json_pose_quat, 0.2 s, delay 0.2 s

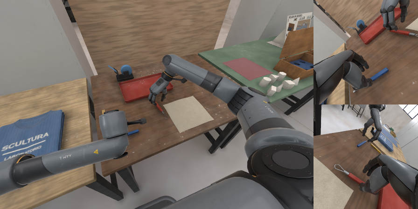R 592 -207 54, 0 0 -100, -17 98 0, 33, tips 17 22 124, 26 72 125, 6 72 125, -13 40 67. L 468 9 65, 0 0 -100, -100 -4 0, 33, tips 17 -22 124, 26 -71 125, 6 -71 125, -13 -40 66. Base. Head -20 47. Camera 125 -27 563, 64 -23 -73, -34 -94 0
{"right": {"position": [0.592, -0.207, 0.054], "rotation": [0.000, 0.087, -0.996, 0.001], "gripper": 0.033, "thumb": [0.017, 0.022, 0.124], "index": [0.026, 0.072, 0.125], "middle": [0.006, 0.072, 0.125], "ring": [-0.013, 0.040, 0.067]}, "left": {"position": [0.468, 0.009, 0.065], "rotation": [0.001, 0.720, -0.694, -0.001], "gripper": 0.033, "thumb": [0.017, -0.022, 0.124], "index": [0.026, -0.071, 0.125], "middle": [0.006, -0.071, 0.125], "ring": [-0.013, -0.040, 0.066]}, "base": [0.000, 0.000, 0.000], "head": [-0.347, 0.823]}

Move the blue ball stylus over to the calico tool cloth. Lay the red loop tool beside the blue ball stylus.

{"right": {"position": [0.592, -0.207, 0.050], "index": [0.026, 0.071, 0.125], "middle": [0.006, 0.071, 0.125], "ring": [-0.013, 0.040, 0.066]}, "left": {"position": [0.467, 0.009, 0.053], "rotation": [0.002, 0.720, -0.694, 0.000], "gripper": 0.032, "index": [0.025, -0.072, 0.125], "ring": [-0.013, -0.040, 0.067]}}
